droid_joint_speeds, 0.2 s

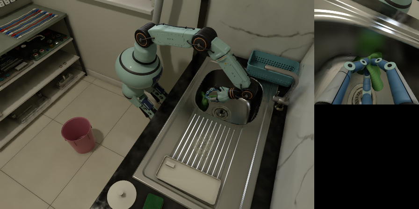R joints 8 58 60 -5 103 -86, 413 -91 788, -79 1 -61, 13 98 -14, 6, tips 0 0 146, 6 15 147, -14 9 142. Torso joints 182. Base. Camera 543 -959 1714, -31 56 -77, 88 47 -1

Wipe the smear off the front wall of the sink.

[0.01, 0.02, 0.00, -0.03, 0.03, -0.75, 0.90, 0.000, 0.000, 0.000, 0.000, 0.000, 0.000, 0.000, 0.000, 0.000, 0.000, 0.000, 0.000, 0.00]
